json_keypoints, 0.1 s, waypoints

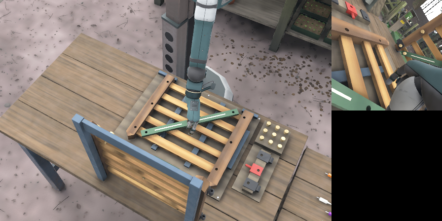R 380 -524 74, -10 -15 -98, 68 -73 4, 46, tips 16 6 121, 15 89 125, 6 44 74. Base. Camera 823 -1141 1397, -36 38 -85, 73 68 0
{"arm": {"points": [392.2, -506.5, 192.0, 357.9, -500.0, 72.6, 403.0, -548.2, 75.2], "thumb": [15.7, 5.6, 121.3], "index": [15.3, 89.5, 124.8], "middle": [6.3, 43.9, 74.2]}, "base": [0.0, 0.0, 0.000]}

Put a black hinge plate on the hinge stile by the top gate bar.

{"arm": {"points": [386.5, -555.8, 185.3, 388.7, -535.8, 64.7, 407.4, -578.5, 67.0], "thumb": [15.8, 22.0, 113.3], "index": [16.3, 73.0, 115.4], "middle": [6.3, 43.9, 72.8]}}
